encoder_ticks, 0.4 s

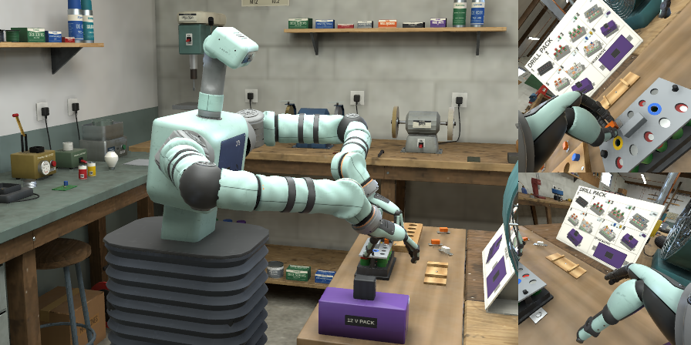R joints 64 77 -60 100 -95 43 -159, 559 -234 98, -9 50 -86, 99 17 0, 81, tips 13 -10 103, 18 89 104, 3 90 105. L joints 95 35 -85 103 76 -94 126, 525 -4 71, 5 -2 -100, -100 -3 -5, 7, tips 13 -28 104, 19 -47 105, 4 -47 105. Torso joints 230. Base. Camera 727 -1658 542, -31 93 -18, 95 31 0
2776,2929,1369,3183,970,2532,243,81,13,-10,103,18,89,104,3,90,105,3125,2446,1083,3216,2917,977,3480,7,13,-28,104,19,-47,105,4,-47,105,230,0,0,2048

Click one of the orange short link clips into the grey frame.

2776,2929,1369,3183,970,2532,243,81,13,-10,103,18,89,104,3,90,105,3125,2445,1083,3216,2917,977,3481,14,13,-23,104,18,-52,106,4,-52,106,230,0,0,2048
